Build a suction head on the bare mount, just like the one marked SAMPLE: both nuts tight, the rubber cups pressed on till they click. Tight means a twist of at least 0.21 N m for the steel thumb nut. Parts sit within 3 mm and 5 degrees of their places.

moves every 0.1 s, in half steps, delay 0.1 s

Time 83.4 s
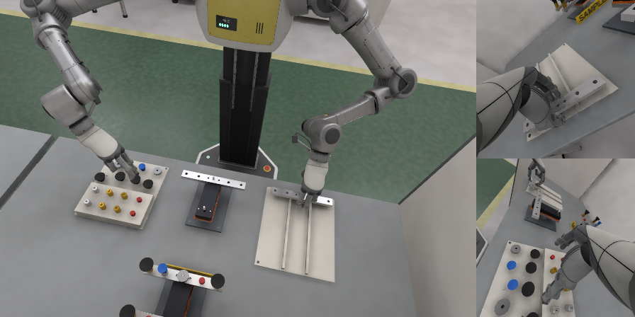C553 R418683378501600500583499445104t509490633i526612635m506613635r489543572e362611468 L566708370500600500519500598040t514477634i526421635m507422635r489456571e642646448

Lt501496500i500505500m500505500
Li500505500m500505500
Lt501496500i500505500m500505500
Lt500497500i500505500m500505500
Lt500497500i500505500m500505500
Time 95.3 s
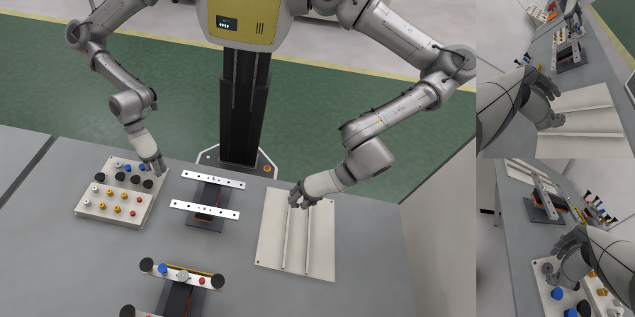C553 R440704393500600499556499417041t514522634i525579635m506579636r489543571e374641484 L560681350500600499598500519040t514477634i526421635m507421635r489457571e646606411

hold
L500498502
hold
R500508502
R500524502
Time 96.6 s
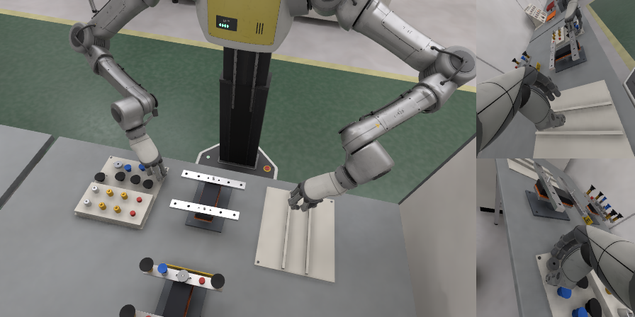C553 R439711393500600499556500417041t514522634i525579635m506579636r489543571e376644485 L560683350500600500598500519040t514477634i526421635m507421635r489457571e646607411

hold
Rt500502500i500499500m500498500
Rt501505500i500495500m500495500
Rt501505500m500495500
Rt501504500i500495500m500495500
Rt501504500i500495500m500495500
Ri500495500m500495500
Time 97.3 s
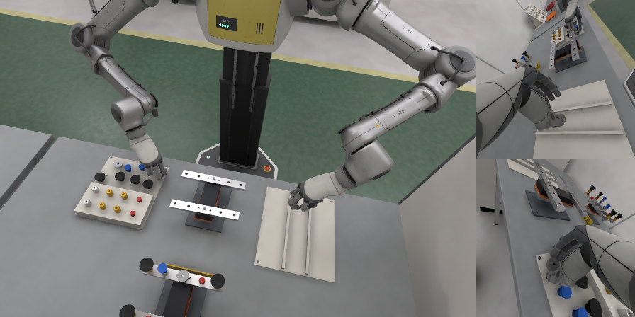C553 R439711393500600499556500417031t515527634i525574635m506574636r489543571e376644485 L560683350500600500598500519040t514477634i526421635m507421635r489457571e646607411

Rt501503500i500495500m500494500
Rt500501500i500495500m500499500
Ri500499500m500499499
Rt501509498i500497499m500496498r500500499
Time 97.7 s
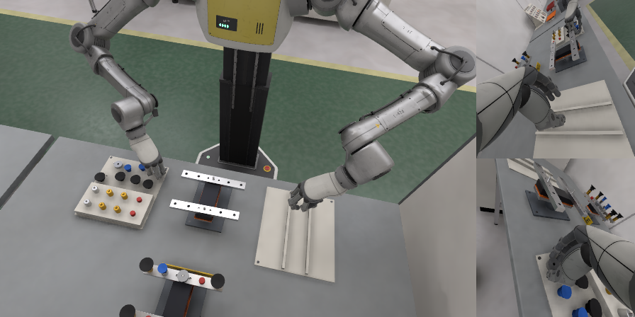C553 R440711393500600499556499417024t515529634i526569636m506569636r489543571e376644485 L560683350500600500598500519040t514477634i526421635m507421635r489457571e646607411

Rt502517496i499494498m500492497r500500497
R500498502t501516496
R500490502t501515496i499492498m500492497r500500497
R502462500t501515496m500492497r500500497
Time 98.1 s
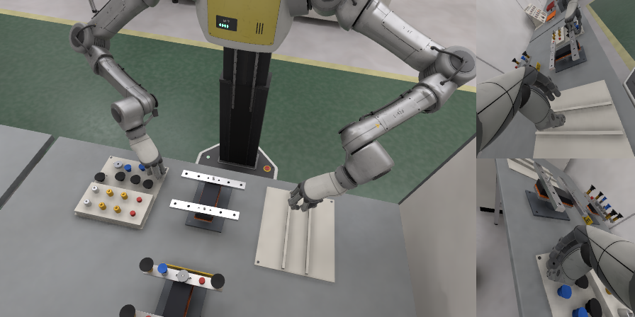C553 R439711393500600499556500417022t515531634i526569635m507568635r489543568e376644485 L560683350500600500598500519040t514477634i526421635m507421635r489457571e646607411

R507436497500496500500t501515496r500500497
R519428485500484500500t501516495m500492497r500501497
R529434472500472500500t501517495i498491497m499491497r500501497
R534452465500466498500t502519494i498490496m499490496r500501497
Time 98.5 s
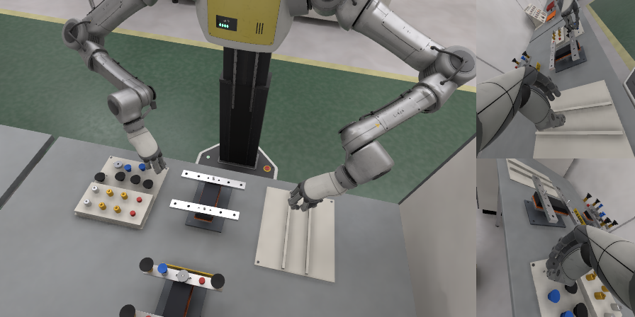C553 R441700391499600499560499420021t515531634i526569636m507568635r489544565e373639480 L560682350500600500598500519040t514477634i526421635m507421635r489457571e646607411

R535470463500464498500t502521494i498489497m499489496r500501497
R534480465500464500500t502521494i498489497r500501498
R536482466500464500500t502521494m500490496r500501499
R536484467502464498500t502521493r500502499
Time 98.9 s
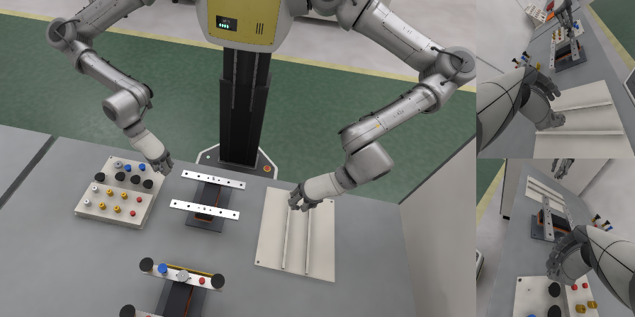C553 R449692383500600499579499438021t515531634i526569636m506567635r489545561e371631464 L560683350500600500598500518040t514477634i526421635m507421635r489457571e646607411

R536484467502464498500t502521493
R534484465500464500500t502520493
R537484464500464500500t501520494
R538486466500464498500t501520494
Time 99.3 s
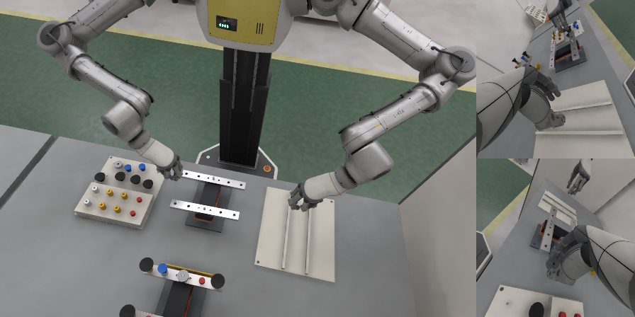C553 R457689376500600499593500462020t515531634i525569636m506568635r489547560e375625447 L560683350500600500598500518040t514477634i526421635m507421635r489457571e646607411

R538484466500464498500t501520494
R536484466500464500500t501520494
R536484467500464500500t501521493
R536484469500464500500t501521493
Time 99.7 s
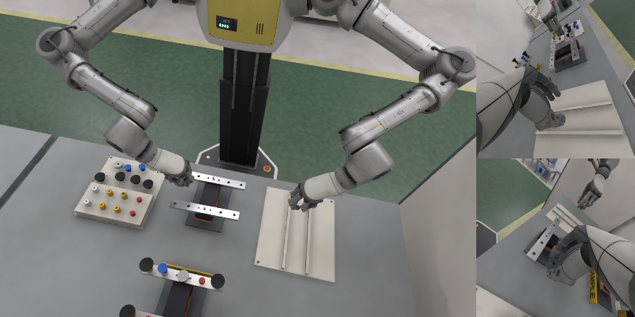C553 R465687367501600500599499490021t515531634i525569636m506567635r489547560e383622432 L560683350500600500598500518040t514477634i526421635m507421635r489457571e646607411

R534482467500464500500t501520494
R536482467500466500500t501520494
R538482468500466500500t501520494
R538484468500464500500t501520494
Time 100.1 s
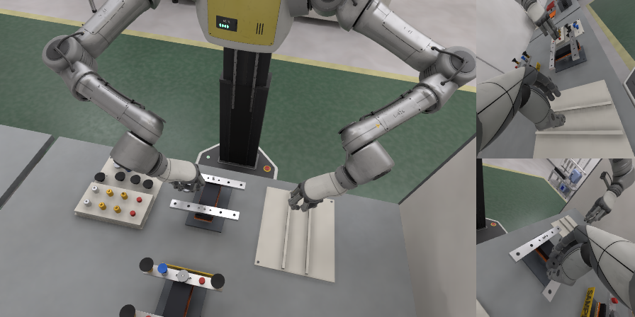C553 R473684360501600500599499517021t515531634i525569636m506567635r489547560e394620419 L561683350500600500598500518040t514477634i526421635m507421635r489457571e646607411

R536484467498464500500t501520494i499489496
R534484467498466502500t501520493
R532486469500468502500t501520493
R524504478500474500500t501521493
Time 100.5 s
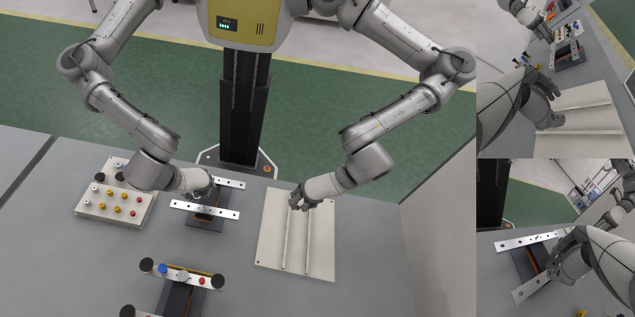C553 R481681352501600500590499543020t515531634i526568635m506567635r489547560e409617407 L561683350500600500598500519040t514477634i526421635m507421635r489457571e646607411

R514522486500484500500t501520494
R505524495498492502500t501520494
R500516500t501520494
R497510504t501520494
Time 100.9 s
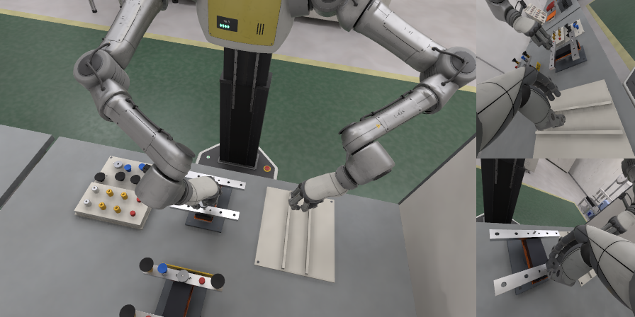C553 R486684348501600500583499555020t515531634i526568635m506567635r489547560e420617402 L561683350500600500598500519040t514477634i526421635m507421635r489457571e646607411

R499506504t501521494
Rt501521494
Rt501521494
Rt501521494
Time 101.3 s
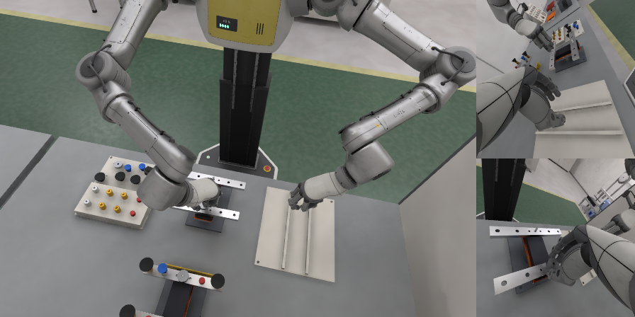C553 R486686348501600500583500555020t515531634i526568635m506567635r489547560e421618403 L561683350500600500598500518040t514477634i526421635m507421635r489457571e646607411

Rt501521494
Rt501521493
R497498504t501521493
Rt501521493
R497498506t501520493
Rt501520493
